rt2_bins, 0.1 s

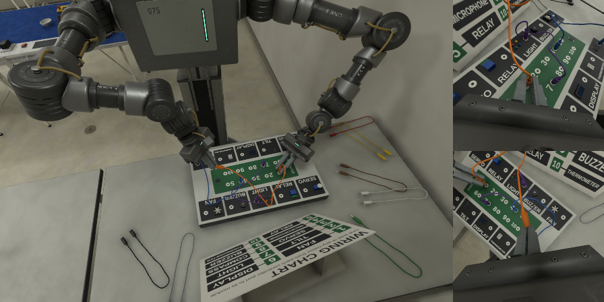R 458 63 180, 20 37 -91, 88 -48 0, 2. L 433 303 76, 45 -61 -65, -80 -60 0, 11. Base. Camera 862 130 831, -57 -2 -82, 5 100 -6

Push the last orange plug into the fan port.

0 128 128 128 128 128 128 255 128 128 127 128 128 128 255 128 128 128
